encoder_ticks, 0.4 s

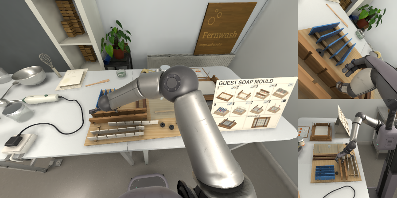R joints 124 -8 52 91 85 53 -78, 496 147 73, 0 0 -100, 100 0 0, 22, tips 13 23 104, 20 59 105, 5 58 105, -9 34 55. Torso joints 844. Base. Head -6 49. Camera 129 -8 564, 66 -6 -75, -10 -100 0
3459,1956,2641,3088,3016,2648,1161,22,13,23,104,20,59,105,5,58,105,-9,34,55,844,0,0,2048,1984,2602

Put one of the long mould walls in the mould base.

3433,1939,2618,3088,2982,2632,1200,13,13,32,102,19,53,104,5,53,104,-9,34,54,844,0,0,2048,1984,2602
